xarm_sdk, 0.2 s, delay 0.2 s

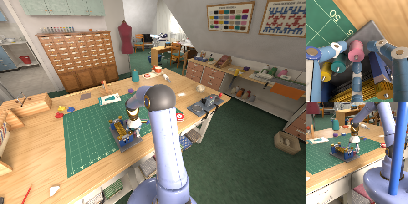R 503 -54 49, -1 0 -100, -40 91 0, 40, tips 0 -28 147, 24 14 147, -24 14 147. Camera 14 105 689, 68 -42 -60, -52 -85 0
arm.set_servo_cartesian([502.9, -54.4, 49.0, 179.8, -0.2, -156.2])
arm.set_gripper_position(238)
arm.move_thumb(0.0, -27.9, 146.7)
arm.move_index(24.2, 13.9, 146.6)
arm.move_middle(-24.1, 14.0, 146.6)

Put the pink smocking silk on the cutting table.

arm.set_servo_cartesian([502.5, -54.4, 48.7, 179.9, -0.2, -156.2])
arm.set_gripper_position(184)
arm.move_thumb(0.0, -22.7, 146.7)
arm.move_index(20.2, 11.9, 146.6)
arm.move_middle(-20.1, 11.0, 146.6)
